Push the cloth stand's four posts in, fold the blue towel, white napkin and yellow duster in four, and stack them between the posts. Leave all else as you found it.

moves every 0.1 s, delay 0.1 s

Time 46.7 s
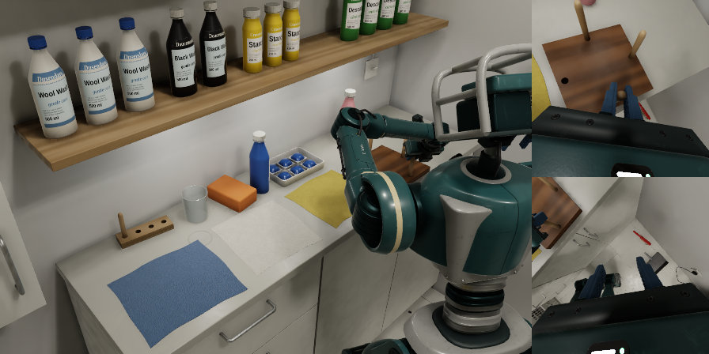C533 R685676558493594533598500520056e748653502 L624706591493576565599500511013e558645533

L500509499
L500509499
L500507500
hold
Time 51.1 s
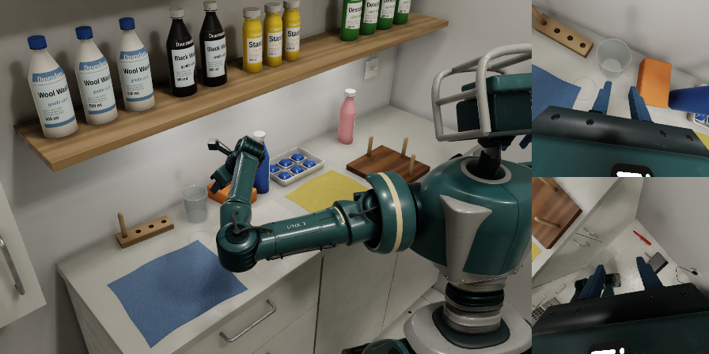C533 R685675558493594533598500520056e748653502 L460695528454581537560498580031e488666433

L440502477499491500500
L439502477499490500500
L438502477499490500500
L439502479500491500500e497496510
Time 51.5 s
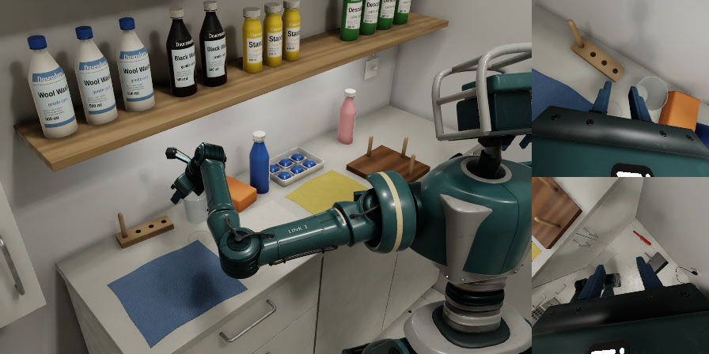C533 R685676558493594533598501520056e748653502 L436696519450582530550499587031e488666433

L442502480500492500500
L448502482499492500500
L461501487499494501500
L476500493500496501500
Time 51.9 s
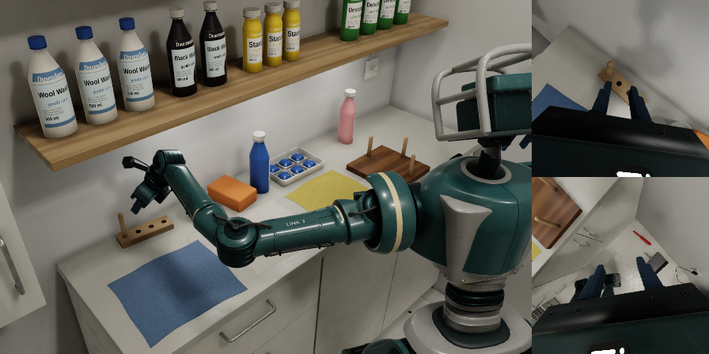C533 R685676558493594533598500520056e748653502 L411697510448582522539499592031e486662439

L489499497
hold
hold
L500500501
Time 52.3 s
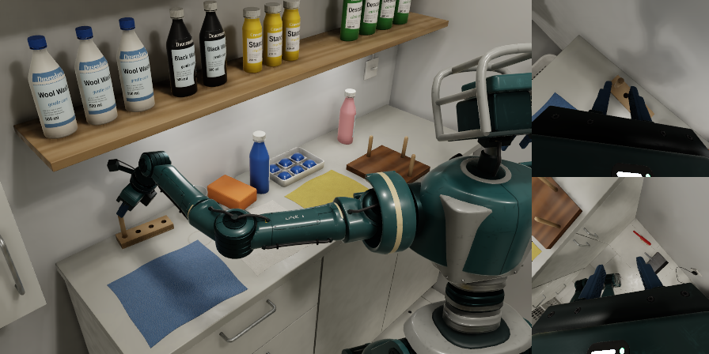C533 R685676558493594533598500520056e748653502 L405697508447582521536500593031e486660442

L500501501
L498506502
L496511503
L493515503
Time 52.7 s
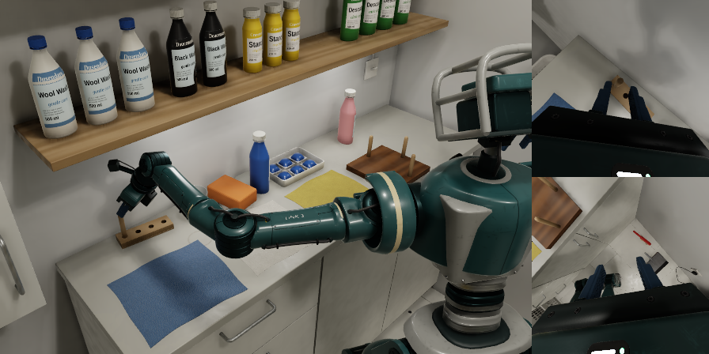C533 R685676558493594533598500520056e748653502 L404698508446582520536500593031e485660443

L490517503
L489518504
L490517505
L491514504
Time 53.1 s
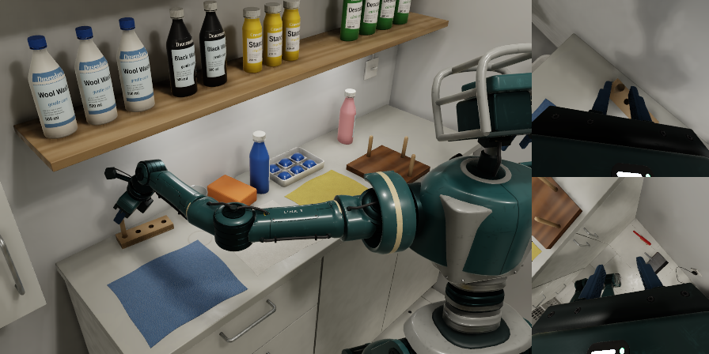C533 R685676558493594533598500520056e748653502 L400705509447582520536500593031e485659446

L493511503
L496506501
hold
hold
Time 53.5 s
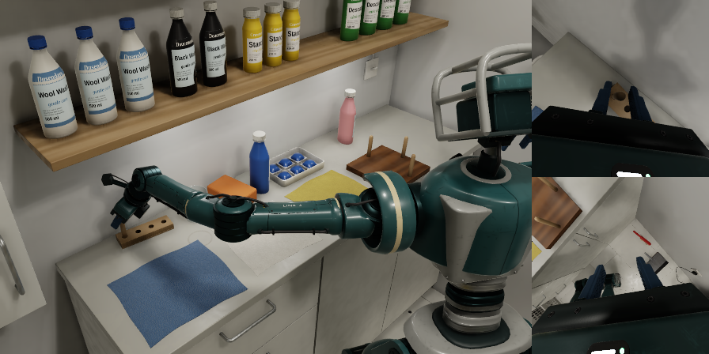C533 R685676558493594533598500520056e748653502 L397710511447582521536500593031e484658451

L500500500500500500469
hold
hold
hold
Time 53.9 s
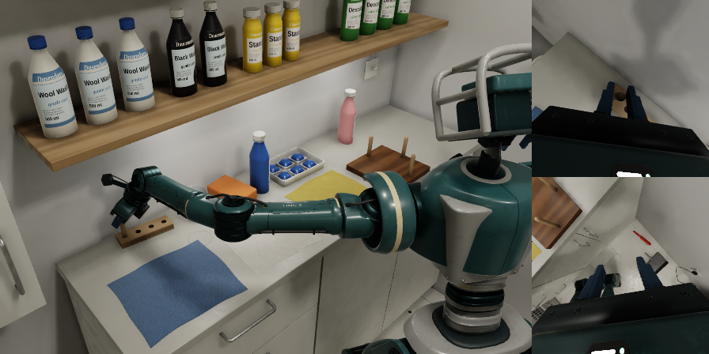C533 R685676558493594533598500520056e748653502 L397710511446582521536500593014e484658451

hold
hold
L500498500
L500491500
L501484500
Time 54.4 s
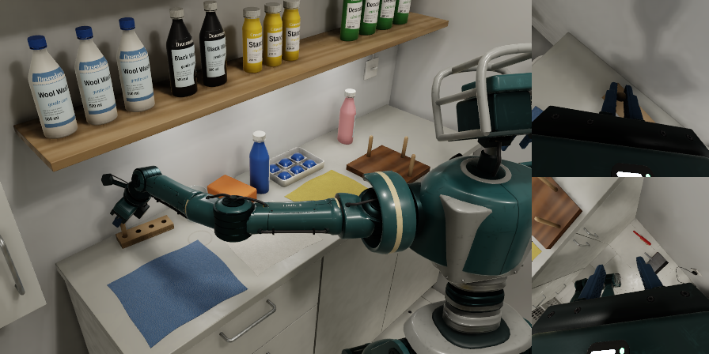C533 R685676558493594533598500520056e748653502 L397709511447582521536500593013e484658451

L506477501
L513475504500502500500
L529483509500504500500
L545492512500506500500
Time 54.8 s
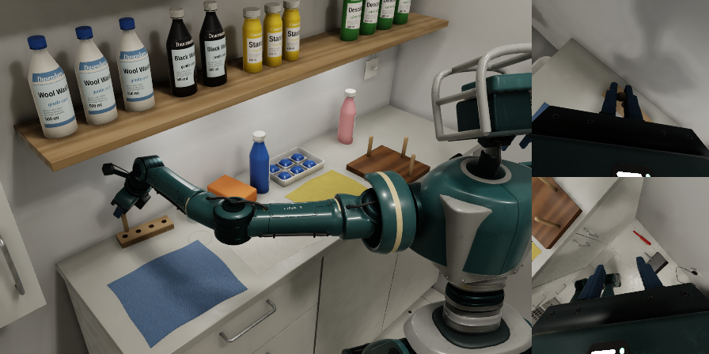C533 R685676558493594533598500520056e748653502 L400701512447582521537500593013e485658448

L552497513500507500500
L553498514500507499500e506514481
L554499515500506499500e505514485
L554499515500507499500
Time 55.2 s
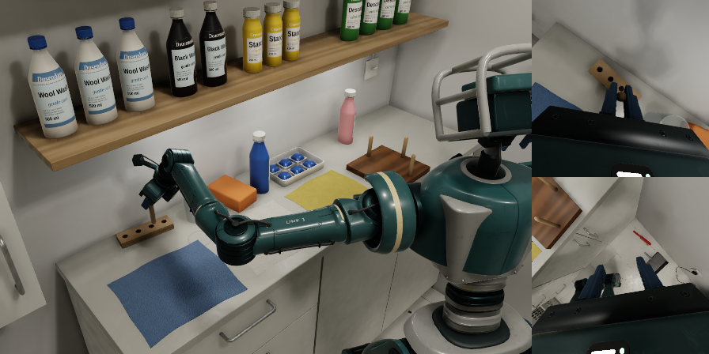C533 R685676558493594533598500520056e748654502 L421698517449582526545500589013e487663437

L554500515499507499500
L553500516499507499500
L552500517500507500500
L552500519500507500500
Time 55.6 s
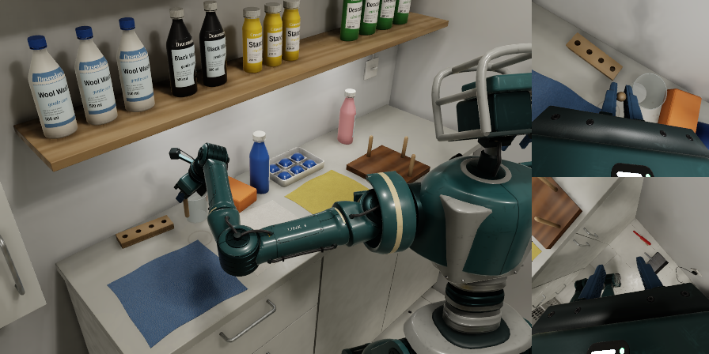C533 R685676558493594533598500520056e748653502 L447697524452582531555500584013e488665434

L551499520500507499500
L551500522500507499500
L551500523500507499500
L550499524499507499500
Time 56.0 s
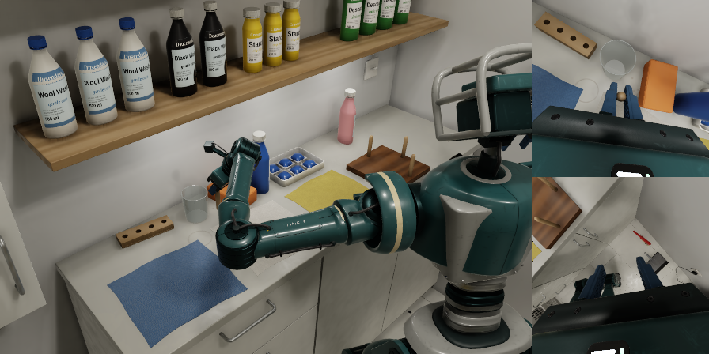C533 R685676558493594533598500520056e748653502 L469697533455582536563500578013e486661440

L549499524500507500500
L549499524500507500500
Re500501500 L549499524500507499500e498480535
L550499524500507499500
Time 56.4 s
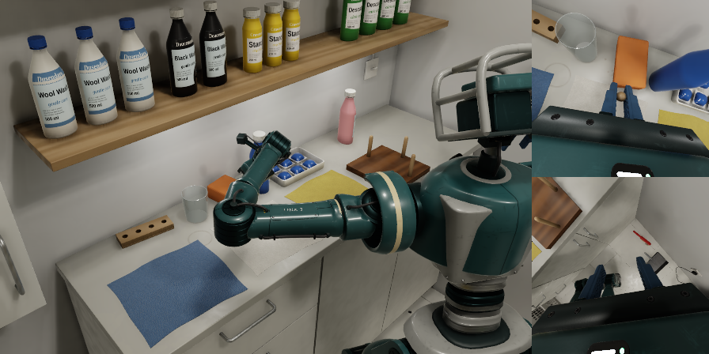C533 R685676558493594533598500520056e748653502 L488697542459582540570500572013e484657450

L549498524500507500500
L550500524500507500500
L549499524500507500500
L549499524500507500500e513482545
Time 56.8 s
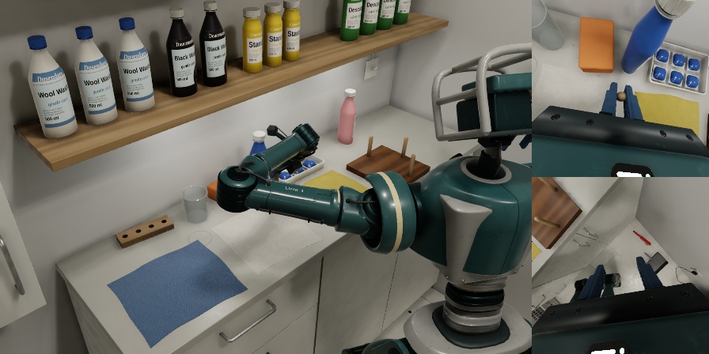C533 R685676558493594533598500520056e748654502 L510696553463582544577500564013e486647468

L549499524500507499500e517481544
L549498524500507499500
L549499524500507500500
L549500523500507500500
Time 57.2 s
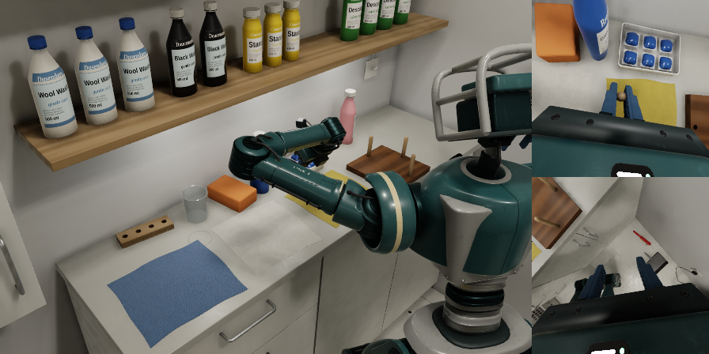C533 R685676558493594533598500520056e748654502 L532696563468582547583500556013e493640488

L549500523500507500500
L549500524500507500500
L549501524501507500500e533494535
L549502524501507499500
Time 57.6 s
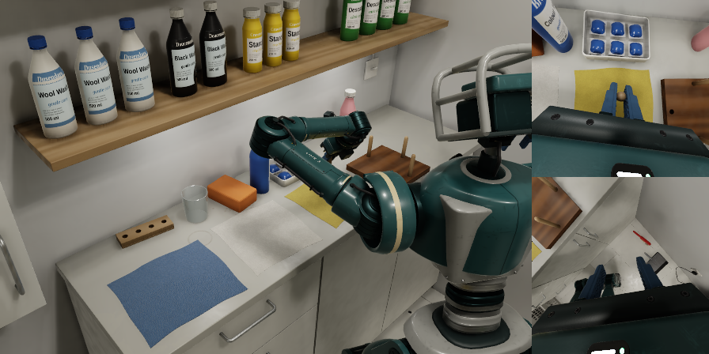C533 R685676558493594533598500520056e748654502 L553696574473582550588501547013e506637506

L548502523500507499500
L548502523500507500500
L549502524500507500500
L547503523500506500500
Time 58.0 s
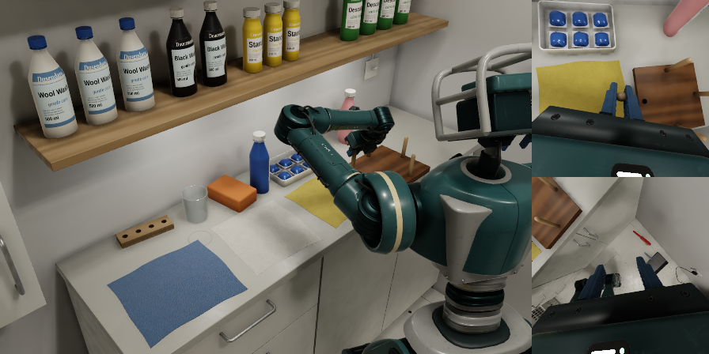C533 R685676558493594533598500520056e748654502 L577697585479582553593500537013e526637522

L538506518501505500500
L527509513501504500500
L513506507
L504502503
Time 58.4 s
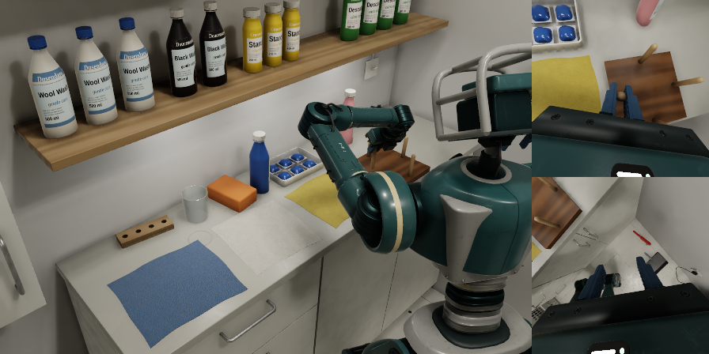C533 R685676558493594533598500520056e748654502 L592700592482582554595500531013e536639527

hold
hold
L500504498
L500508496
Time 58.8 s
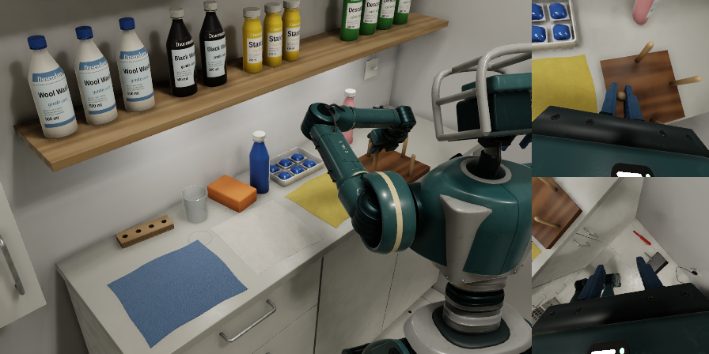C533 R685676558493594533598501520056e748654502 L593701592482582554595500531013e537640528

L500510496
L500510497
L500508499
L499506502
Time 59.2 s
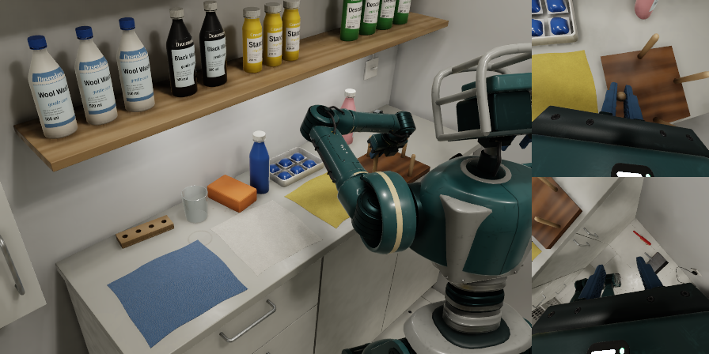C533 R685676558493594533598501520056e748654502 L593704591482582554595500531013e537641528

L498506503
L498506503
L499507501
L501509499
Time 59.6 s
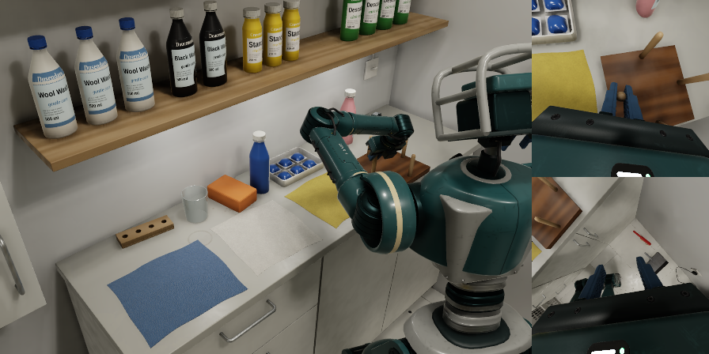C533 R685676558493594533598501520056e748654502 L592707592482582554595500531013e537643528

L500510499
L500507500
hold
hold
